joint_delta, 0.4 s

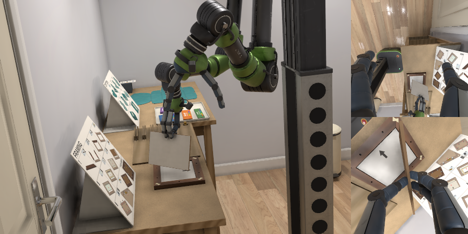R joints -38 5 91 -6 -111 -19, 428 55 966, 24 33 -91, 52 75 41, 0, tips 0 -10 145, 12 6 147, -12 7 146. L joints 54 6 129 37 -108 137, 358 497 1192, 2 2 -100, 99 -14 2, 126, tips 0 75 145, 12 -74 147, -12 -74 147. Torso joints 828. Base. Camera 447 1669 1502, -3 -96 -28, -99 6 -11

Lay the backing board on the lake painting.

R496522476436493331500t500513494i500488495m500490496 B500500500
